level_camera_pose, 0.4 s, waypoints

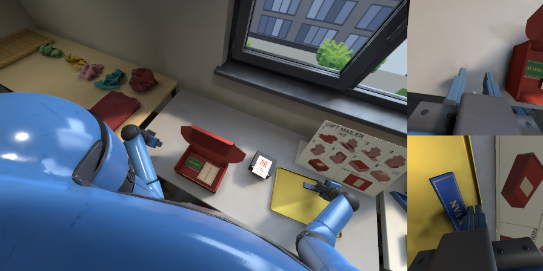R 648 873 226, 23 82 53, 32 -58 75, 3. L -256 737 418, 18 93 33, 88 0 -48, 34. Base. Camera 1661, 0 85 53, 100 0 0
R662718307523582553532442575003 L436684354518593533588500452034 B500500500

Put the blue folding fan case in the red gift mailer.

R662717306521583551531445577007 L436684355
